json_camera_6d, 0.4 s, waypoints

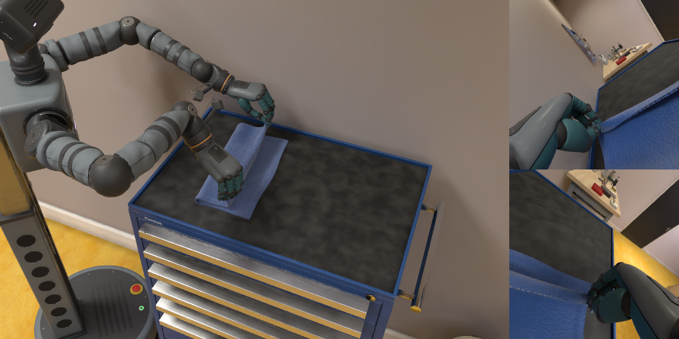R -63 50 1275, 2 75 67, 82 37 -44, 0, tips 17 47 121, 19 60 126, 4 53 124, -12 50 122, -27 52 109. L 29 -139 1469, 48 75 45, -81 18 56, 0, tips 18 -50 120, 23 -61 127, 5 -50 124, -12 -49 122, -28 -51 109. Camera 964, 0 -73 -68
{"right": {"position": [-0.063, 0.050, 1.275], "rotation": [0.571, -0.556, 0.604, 0.821, 0.368, -0.437], "gripper": 0.000, "thumb": [0.017, 0.047, 0.121], "index": [0.019, 0.060, 0.126], "middle": [0.004, 0.053, 0.124], "ring": [-0.012, 0.050, 0.122], "little": [-0.027, 0.052, 0.109]}, "left": {"position": [0.029, -0.139, 1.469], "rotation": [-0.339, 0.636, -0.693, -0.808, 0.180, 0.561], "gripper": 0.000, "thumb": [0.018, -0.050, 0.120], "index": [0.023, -0.061, 0.127], "middle": [0.005, -0.050, 0.124], "ring": [-0.012, -0.049, 0.122], "little": [-0.028, -0.051, 0.109]}}

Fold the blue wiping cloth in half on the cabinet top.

{"right": {"position": [-0.051, 0.075, 1.292], "rotation": [0.572, -0.557, 0.602, 0.820, 0.367, -0.439], "gripper": 0.000, "thumb": [0.020, 0.075, 0.103], "index": [0.020, 0.036, 0.115], "middle": [0.005, 0.044, 0.119], "ring": [-0.012, 0.050, 0.122], "little": [-0.028, 0.053, 0.109]}, "left": {"position": [0.044, -0.116, 1.485], "rotation": [-0.339, 0.640, -0.690, -0.800, 0.191, 0.569], "gripper": 0.000, "thumb": [0.020, -0.076, 0.103], "index": [0.020, -0.034, 0.115], "middle": [0.005, -0.043, 0.119], "ring": [-0.012, -0.049, 0.122], "little": [-0.028, -0.051, 0.109]}}
